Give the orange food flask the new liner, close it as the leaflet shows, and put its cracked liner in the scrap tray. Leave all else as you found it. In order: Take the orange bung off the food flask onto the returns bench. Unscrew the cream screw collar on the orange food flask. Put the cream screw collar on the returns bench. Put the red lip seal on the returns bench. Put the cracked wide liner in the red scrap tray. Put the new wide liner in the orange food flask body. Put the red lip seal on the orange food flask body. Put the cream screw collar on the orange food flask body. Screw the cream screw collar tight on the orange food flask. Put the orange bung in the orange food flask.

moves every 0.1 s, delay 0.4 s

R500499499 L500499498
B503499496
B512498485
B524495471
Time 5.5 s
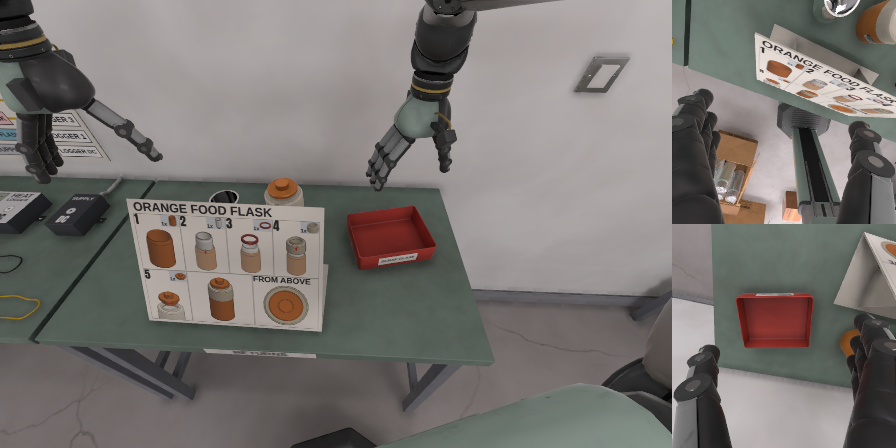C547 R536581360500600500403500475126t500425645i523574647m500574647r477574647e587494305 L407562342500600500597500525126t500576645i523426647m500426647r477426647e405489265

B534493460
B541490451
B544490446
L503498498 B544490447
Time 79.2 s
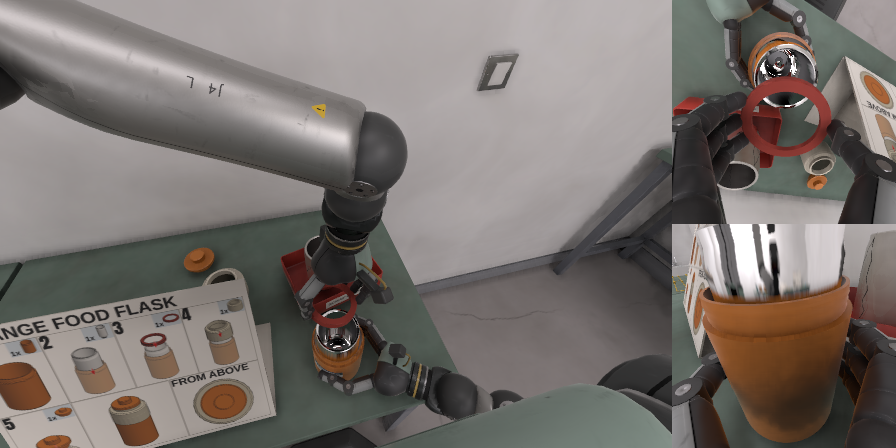C547 R501648300408508539539500592094t500442646i523553646m500554646r477554646e609613215 L500612306487599492418485444082t500552645i523457647m500452647r477457647e442507293

L497505498500500500500
L495502496
L495501496502500498500
L497502498503500495500e484506504
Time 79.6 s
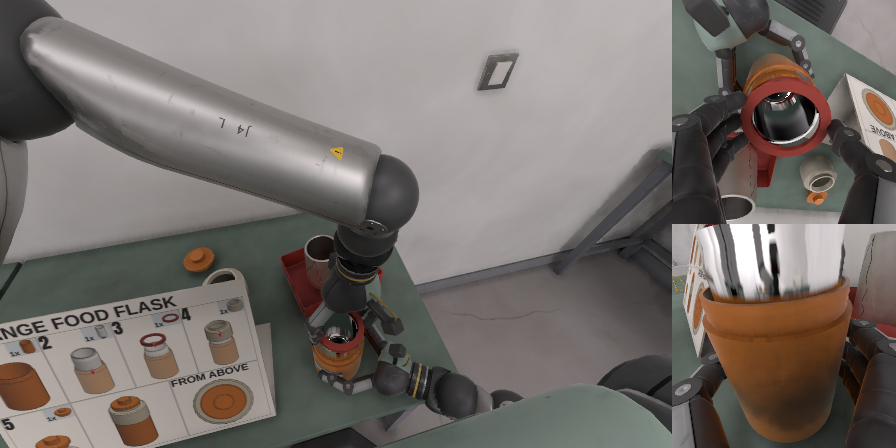C547 R501648300408508539539500592094t500442646i523553646m500554646r477554646e609613215 L502619301487599491419484444082t500552645i523457647m500452647r477457647e446513296

L498503498504500494500e483508504
L498503498504500494500t500489500i500506500m500509500r500504500
L499503498504500494500t500496500i500502500m500503500r500502500
L500503499503500495500t500501500i500499500m500499500r500499500
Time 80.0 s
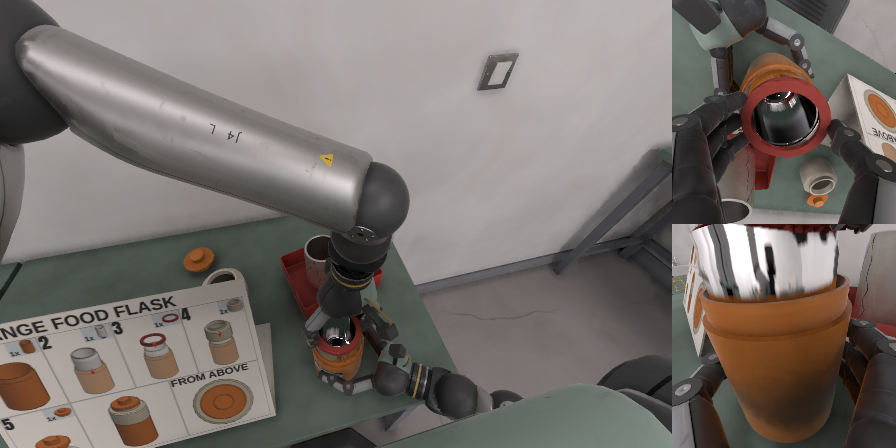C547 R501648300408508539539500592094t500442646i523553646m500554646r477554646e609613215 L501620300489599493418487444082t500552645i523457647m500452647r477457647e444514296

L500502499502500497500
Li500499500m500499500r500499500
Lt500501500i500499500m500499500r500498500
Lt500502500i500496500m500497500r500496500
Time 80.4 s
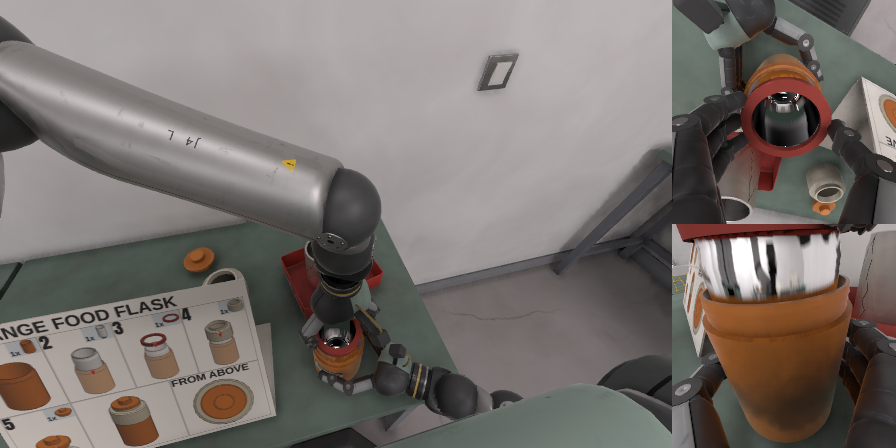C547 R501648300408508539539500592094t500442646i523553646m500554646r477554646e610613215 L501622300498600499418498443083t500553645i523457647m500452647r477457647e437516297

Lt500506500i500491500m500493500r500491500
Lt500508500i500487500m500490500r500487500
L499498499t500498500i500497500m500499500r500497500
L499494499t500499500i500498500m500499500r500498500
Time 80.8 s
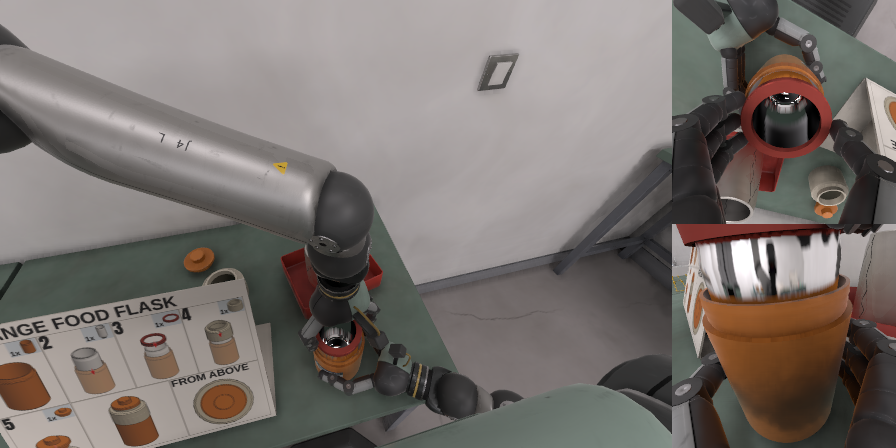C547 R501648300408508539539500592094t500442646i523553646m500554646r477554646e610613215 L501622300500600500418500443086t500555645i523456647m500450647r477456647e435517297

L499489499t500501500i500497500m500498500r500497500
L499486499t500506500i500492500m500493500r500492500
L499486499t500509500i500491500m500491500r500490500
L499491499t500506500m500494500
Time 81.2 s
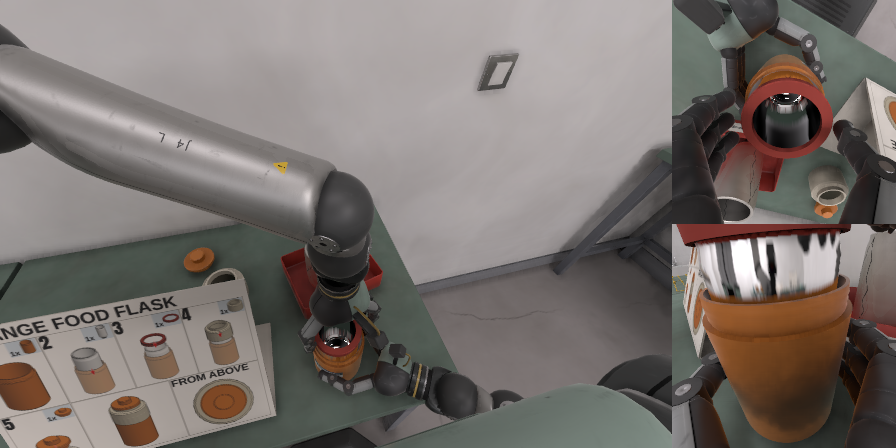C547 R501648300408508539539500592094t500442646i523553646m500554646r477554646e610613215 L501622300500600500418500443097t500558645i523446647m500444647r477447647e435517297

Lm500498500
hold
hold
L499496511i500498500
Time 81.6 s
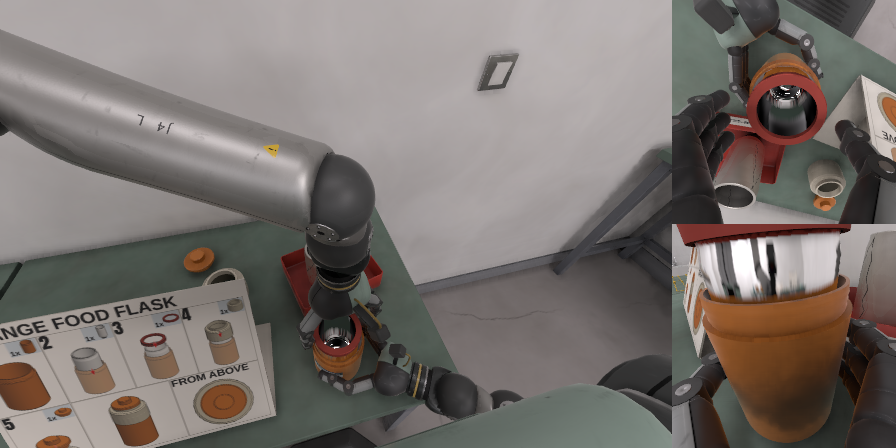C547 R501648300408508539539500592094t500442646i523553646m500554646r477554646e610613215 L501617301500600500418500443108t500563645i523440647m500438647r477439647e434514296

L498492525t500504500i500495500m500496500r500496500
L493489539t500507500i500492500m500493500r500493500e499494497
L488488547e499493496
L483488552e498496498
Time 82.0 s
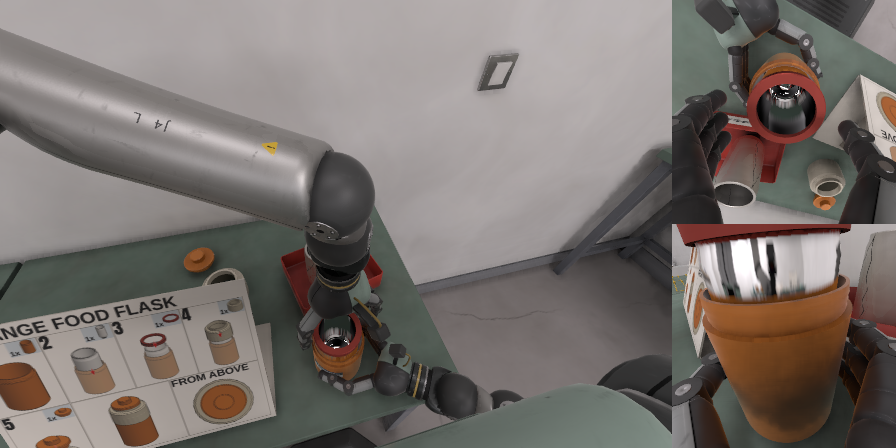C547 R501648300408508539539500592094t500442646i523553646m500554646r477554646e609613215 L501616301500600500417500444110t500565645i523438647m500437647r477437647e433514296

L478491552e498500500
L471495548e497501500
L465499544e494503500
L458503537
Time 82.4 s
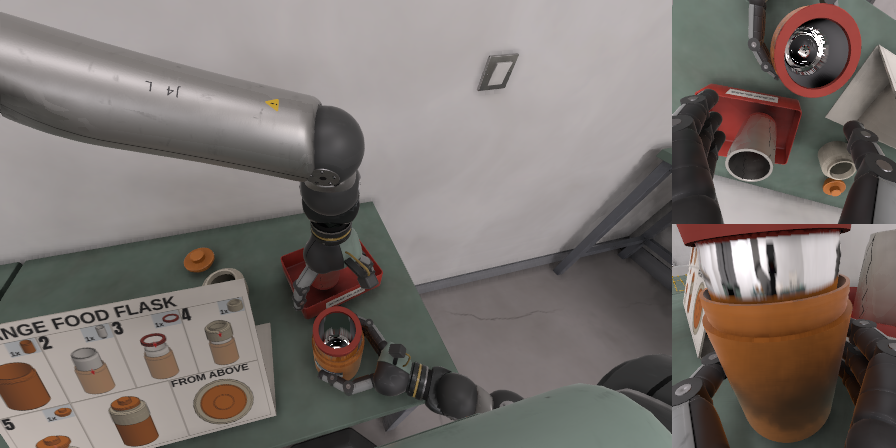C547 R501648300408508539539500592094t500442646i523553646m500554646r477554646e609613215 L497612320500600500418500443123t500571645i523430647m500430647r477430647e433511295

L451508528
L447512518
L446516509
L446520501e468507494
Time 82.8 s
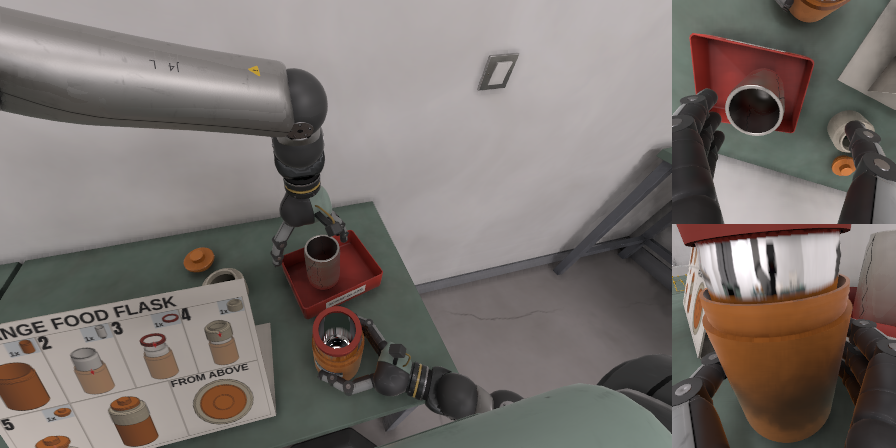C547 R501648300408508539539500592094t500442646i523553646m500554646r477554646e609613214 L484610341500600500417500444125t500572645i523429647m500430647r477430647e431512294

L447524494e466507492
L448527489
L450529485e460521490
L455531483e461526489
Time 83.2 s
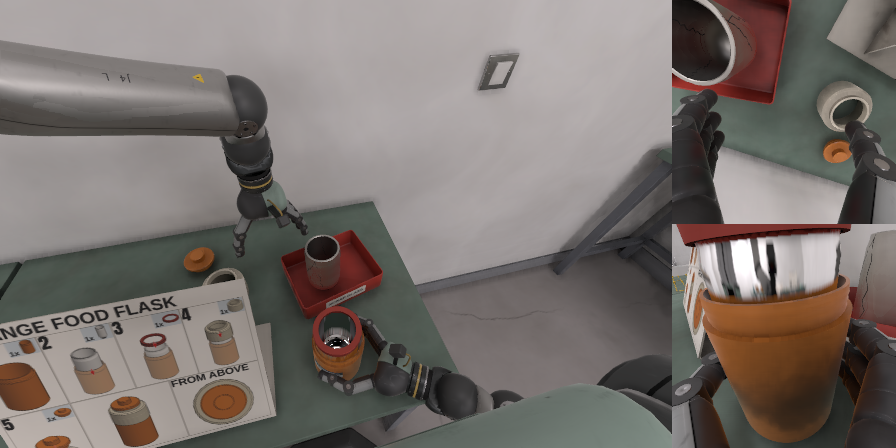C547 R501648300408508539539500592094t500442646i523553646m500554646r477554646e610613214 L461617348500600500418500443125t500572645i523429647m500430647r477430647e419515293

L465530484e467528490
L477526487e478524495
L488521492
L496512496
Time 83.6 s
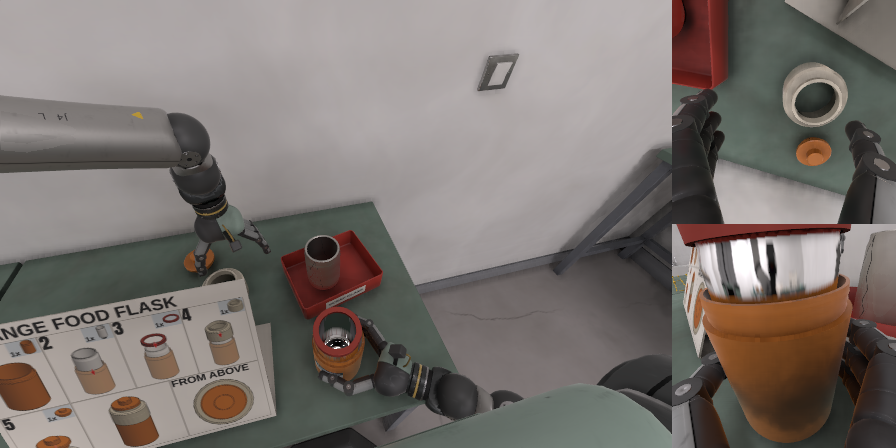C547 R502648300408508539539500592094t500442646i523553646m500554646r477554646e610612215 L439630343500600500418500443125t500572645i523429647m500430647r477430647e403521289

hold
hold
L500499499
hold
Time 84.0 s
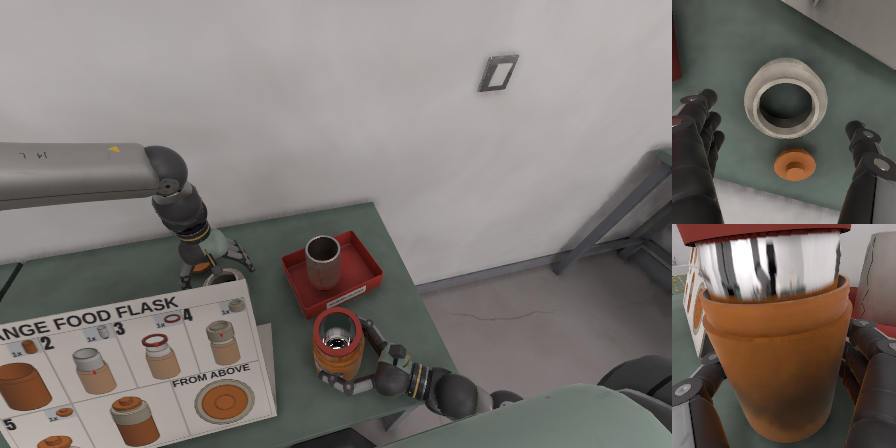C547 R502648300408508539539500592094t500442646i523553646m500554646r477554646e610613215 L430641339500600500418500443125t500572645i523429647m500430647r477430647e393531286

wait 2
L501499500
hold
L500499499
hold
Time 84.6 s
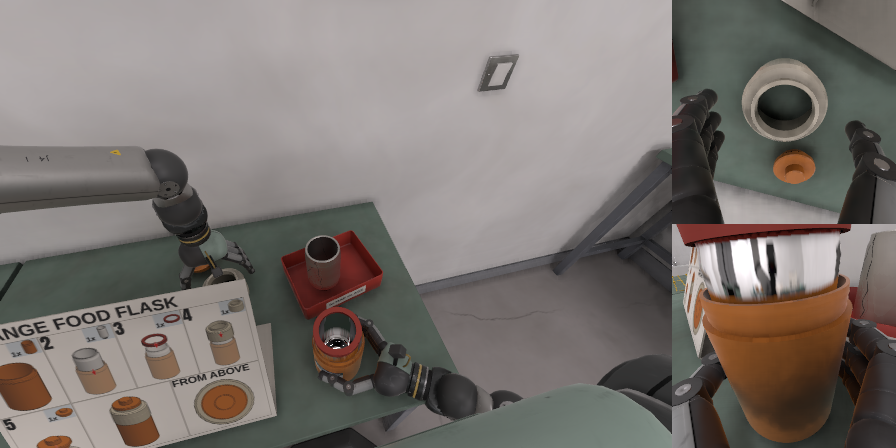C547 R502648300408508539539500592094t500442646i523553646m500554646r477554646e610613215 L430641339500600500418500443125t500572645i523429647m500430647r477430647e392532286

hold
L500506498
L500514497t500498500m500501500
L500519498t500494500i500504500m500505500r500504500
L500520499t500491500i500507500m500508500r500508500
L500518499t500489500i500510500m500510500r500510500
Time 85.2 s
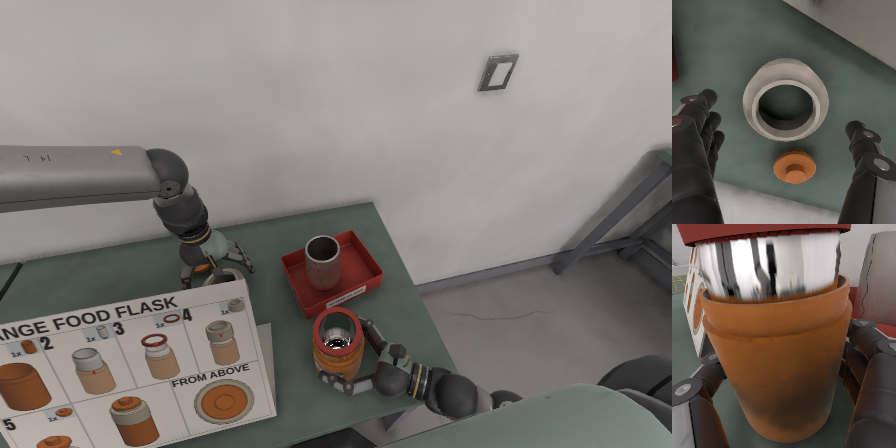C547 R502648300408508539539500592094t500442646i523553646m500554646r477554646e610613215 L430641339500600500418500443125t500572645i523429647m500430647r477430647e393532286

L500514498t500491499i500510499m500511499r500510499
Rt500534498m500482499r500479500 L500506498t500493499i500510499m500511499r500510499
Lt500504501i500505500m500499500r500504500
Lt500494503i500501501m500504502r500502501
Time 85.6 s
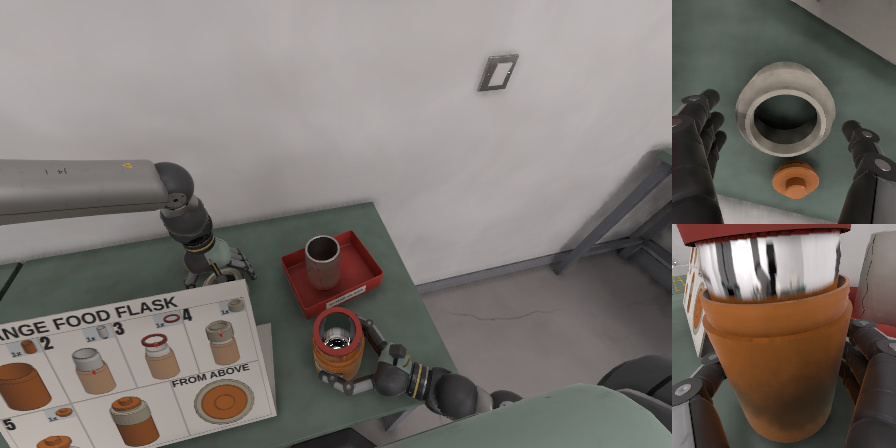C547 R502648300408508539539500592094t500442646i523553646m500554646r477554646e610613215 L430649339500600500418500443115t500567645i523433647m500434647r477434647e393537288

Lt500479503i500506502m500510502r500507502
Lt500463498i500517500m500522500r500518500
Lt500466498i500517500m500523500
Lt500468497m500525499r500518499
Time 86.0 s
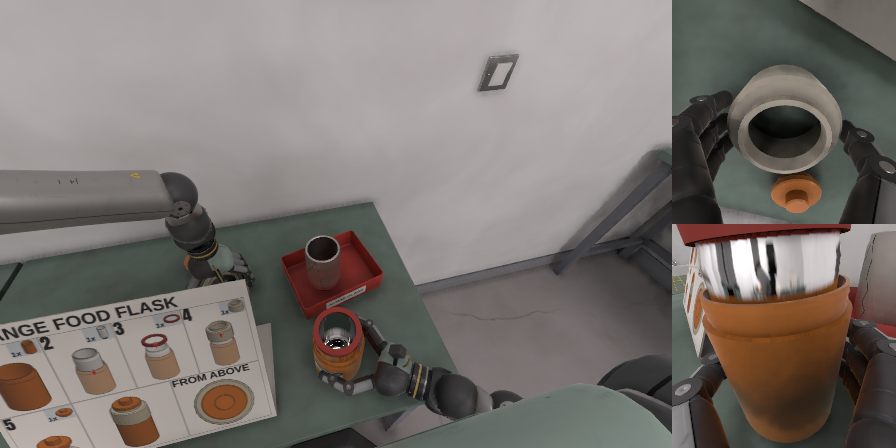C547 R502648300408508539539500592094t500442646i523553646m500554646r477554646e610613214 L430653338500600500418500443101t500561644i523445647m500442646r477445647e393539289

L500498499i500515500m500525500
L500489499
L499479499m500523500r500516500e499486496
L499471499t500469498i500513500r500515500e499481494
